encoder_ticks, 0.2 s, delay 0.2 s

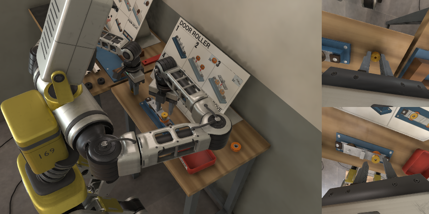R joints 88 19 -89 106 -92 91 58, 375 -15 93, 0 1 -100, 48 -88 0, 40. L joints 69 55 -81 121 75 -89 64, 366 201 23, 0 0 -100, 2 100 0, 24. Torso joints 333. Base. Camera -83 -646 970, 38 55 -74, 83 -56 1
3049,2269,1039,3252,1005,3082,2703,40,2837,2670,1121,3421,2906,1036,2777,24,333,0,0,2048

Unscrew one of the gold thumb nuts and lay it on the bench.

3049,2270,1039,3253,1005,3082,2703,40,2831,2668,1117,3416,2898,1043,2776,19,333,0,0,2048
